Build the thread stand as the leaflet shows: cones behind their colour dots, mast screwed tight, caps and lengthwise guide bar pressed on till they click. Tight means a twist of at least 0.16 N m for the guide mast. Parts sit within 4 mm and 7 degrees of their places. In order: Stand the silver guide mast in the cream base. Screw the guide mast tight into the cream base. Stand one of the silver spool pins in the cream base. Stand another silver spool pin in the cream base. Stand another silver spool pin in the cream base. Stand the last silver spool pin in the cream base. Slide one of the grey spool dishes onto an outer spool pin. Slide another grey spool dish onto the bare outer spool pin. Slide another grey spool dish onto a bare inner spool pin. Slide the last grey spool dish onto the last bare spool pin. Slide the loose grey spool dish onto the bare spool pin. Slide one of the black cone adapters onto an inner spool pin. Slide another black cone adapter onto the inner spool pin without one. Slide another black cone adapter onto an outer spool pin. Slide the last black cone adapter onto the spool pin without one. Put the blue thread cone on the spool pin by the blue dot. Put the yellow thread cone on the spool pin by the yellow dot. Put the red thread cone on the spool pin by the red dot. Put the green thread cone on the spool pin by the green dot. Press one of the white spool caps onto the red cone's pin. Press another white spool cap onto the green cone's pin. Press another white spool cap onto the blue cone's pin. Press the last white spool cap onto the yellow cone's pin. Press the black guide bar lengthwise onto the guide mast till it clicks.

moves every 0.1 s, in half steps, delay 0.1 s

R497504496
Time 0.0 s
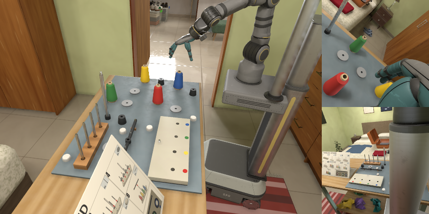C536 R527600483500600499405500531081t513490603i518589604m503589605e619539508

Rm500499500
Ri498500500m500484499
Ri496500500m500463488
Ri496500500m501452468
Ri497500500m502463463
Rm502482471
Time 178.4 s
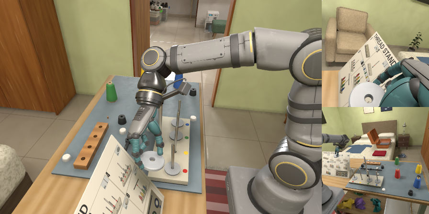C536 R499595332531588463425499434027t513516604i513572606m505538553e572540342

R554560644501568498500
R554560644501568498500
R554560644501568498500
R552558643502568501500
R553558642502568501500
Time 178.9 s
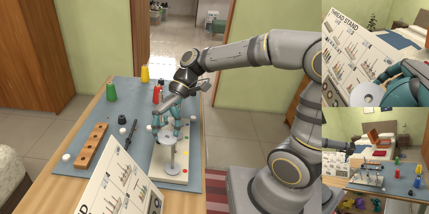C536 R508605360511587453403499475027t513516604i513572606m505538553e580539340

R553560642501568498500
R552560639501568498500
R551558632501564498500
R545552618501558498500
R539546599503548499500
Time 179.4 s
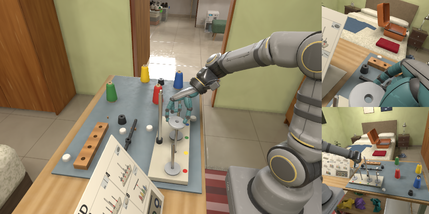C536 R518614387489587453402499521027t513516604i513572606m505538553e581539344

R528538576503538499500
R520530554502528501500
R510522534
R505518518500508500500
R501514507
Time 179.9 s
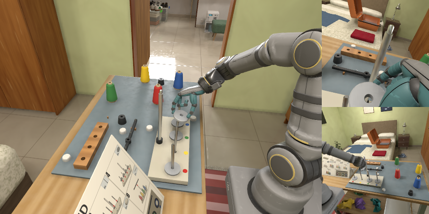C536 R523618400479588457409499542027t513516604i513572606m505538553e580540349

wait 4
R498512499
R496512498
hold
hold
hold
R493516488
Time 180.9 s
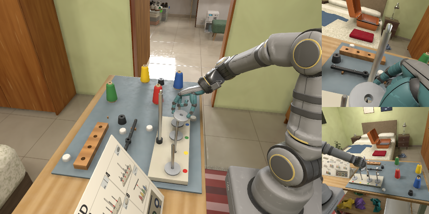C536 R523618400479588457409499542027t513516604i513572606m505538553e580540349

R486518473
R480522459
R478524454
R480528459
R484532470
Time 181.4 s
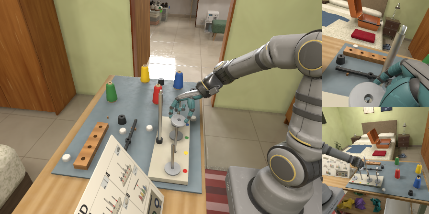C536 R520620394479588457409499542027t513516604i513572606m505538553e581539346

R489536481
R494540490
R497548496
R498556499
R499572502
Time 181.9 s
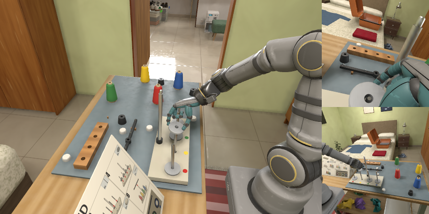C536 R518625391479588457409499542027t513516604i513572606m505538553e580539347

R499592502t500511498i500490499
R499614502
R500628500e470534581
R500622500t499509499i500493499
R500608500t500507499i500494499
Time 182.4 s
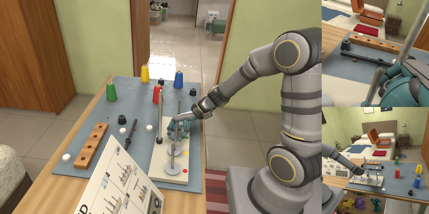C536 R518643391479587456409499542011t514526602i513561605m505538553e575543357

R500582500t499496503i499498501m500499510
Rt499497502i499498501
hold
Rt500503500i500495500
Ri500495500
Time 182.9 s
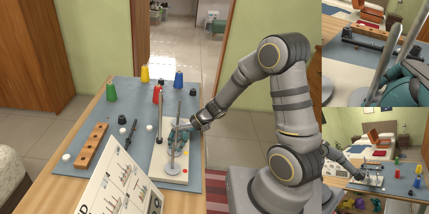C536 R518654391479588457409499542008t512526604i513557605m505536562e572549367

Rt500503500i500495500
R500502500t500503500i501495500
Ri501495500
Rt500503500i501495500
Rt500493501i499505500
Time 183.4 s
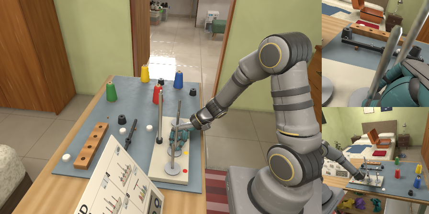C536 R518653391479588457409499542001t513530604i513550606m505537563e572548366

R497512501497502501500t500486500i499512499
R499512502495506502500t500478499i499520498
R499512502492510503500t500481499i500519499
R502512501488514505500t500482500i500518500
R502514501486518506500t500486500i500514501
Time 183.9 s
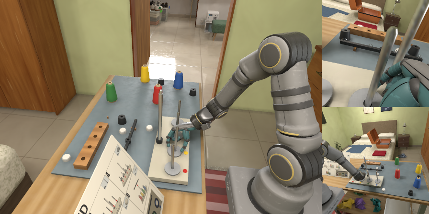C536 R518652391477586455411499545031t513509604i513569605m505537563e572548367

R501514503482522509500
R503514504480526513500
R504514502478528514500
R504514502477530515500
R504514502477530515500
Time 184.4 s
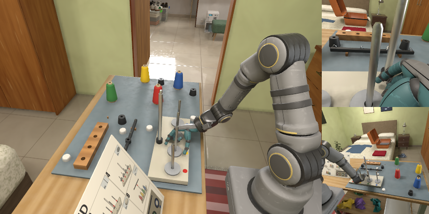C536 R519653391463578449419500559049t513498604i512581606m505537563e573549369

R504514502479528516500
R504514502481526515500
R502512501484524514500
R502512501488520512500
R500512500491514509500
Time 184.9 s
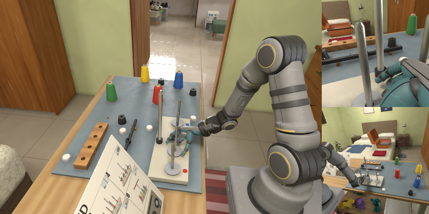C536 R519652391446566448431501573049t513498604i512581606m505537563e574552373

R500514500495510506500
hold
hold
hold
hold
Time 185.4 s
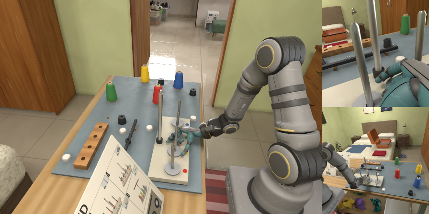C536 R519652391441562449435501576049t513498604i512581606m505537563e575553374

R500518500
R500524500
R500528500
R499528502
R497524501
R497520501
